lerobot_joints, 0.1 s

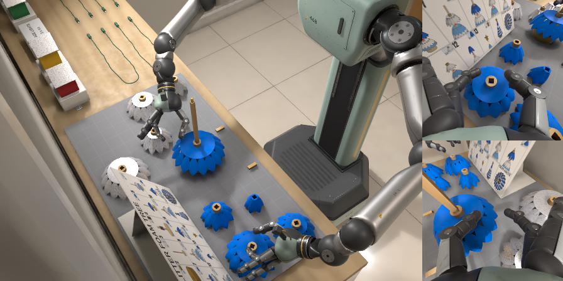R joints 59 41 -64 82 -40 10 145, 694 -72 131, 38 78 -50, 90 -44 0, 42, tips 0 -31 145, 23 101 130, 0 29 147, -23 103 129. L joints 56 59 -58 61 -51 36 127, 682 377 114, 48 -72 -50, -83 -56 1, 42, tips 0 31 145, 23 -103 129, 0 -29 146, -23 -101 131. Torso joints 681. Base. Camera 1008 752 1236, -30 -53 -80, -84 54 -5
{"right_j1.pos": 59.0, "right_j2.pos": 41.3, "right_j3.pos": -64.1, "right_j4.pos": 82.0, "right_j5.pos": -39.8, "right_j6.pos": 10.4, "right_j7.pos": 145.5, "right_grip.pos": 33, "right_thumb_x.pos": 0.0, "right_thumb_y.pos": -30.5, "right_thumb_z.pos": 144.8, "right_index_x.pos": 23.0, "right_index_y.pos": 101.3, "right_index_z.pos": 130.2, "right_middle_x.pos": 0.0, "right_middle_y.pos": 29.2, "right_middle_z.pos": 146.6, "right_ring_x.pos": -23.0, "right_ring_y.pos": 102.5, "right_ring_z.pos": 129.3, "left_j1.pos": 55.6, "left_j2.pos": 59.0, "left_j3.pos": -57.7, "left_j4.pos": 61.2, "left_j5.pos": -50.5, "left_j6.pos": 35.8, "left_j7.pos": 127.4, "left_grip.pos": 33, "left_thumb_x.pos": 0.0, "left_thumb_y.pos": 30.7, "left_thumb_z.pos": 144.8, "left_index_x.pos": 23.0, "left_index_y.pos": -102.8, "left_index_z.pos": 128.9, "left_middle_x.pos": 0.0, "left_middle_y.pos": -28.8, "left_middle_z.pos": 146.4, "left_ring_x.pos": -23.0, "left_ring_y.pos": -101.1, "left_ring_z.pos": 130.6, "t1.pos": 680.8, "forward.pos": 0.0, "left.pos": 0.0, "turn_left.pos": 0.0}

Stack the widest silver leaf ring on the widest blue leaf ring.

{"right_j1.pos": 57.2, "right_j2.pos": 39.5, "right_j3.pos": -62.3, "right_j4.pos": 81.8, "right_j5.pos": -35.9, "right_j6.pos": 1.5, "right_j7.pos": 149.5, "right_grip.pos": 33, "right_thumb_x.pos": 0.0, "right_thumb_y.pos": -30.7, "right_thumb_z.pos": 144.8, "right_index_x.pos": 23.0, "right_index_y.pos": 102.7, "right_index_z.pos": 128.8, "right_middle_x.pos": 0.0, "right_middle_y.pos": 29.3, "right_middle_z.pos": 146.3, "right_ring_x.pos": -23.0, "right_ring_y.pos": 101.9, "right_ring_z.pos": 129.9, "left_j1.pos": 55.6, "left_j2.pos": 59.0, "left_j3.pos": -57.7, "left_j4.pos": 61.2, "left_j5.pos": -50.5, "left_j6.pos": 35.8, "left_j7.pos": 127.4, "left_grip.pos": 33, "left_thumb_x.pos": 0.0, "left_thumb_y.pos": 31.1, "left_thumb_z.pos": 144.7, "left_index_x.pos": 23.0, "left_index_y.pos": -102.7, "left_index_z.pos": 128.8, "left_middle_x.pos": 0.0, "left_middle_y.pos": -28.9, "left_middle_z.pos": 146.4, "left_ring_x.pos": -23.0, "left_ring_y.pos": -103.6, "left_ring_z.pos": 128.1, "t1.pos": 680.8, "forward.pos": 0.0, "left.pos": 0.1, "turn_left.pos": 0.0}
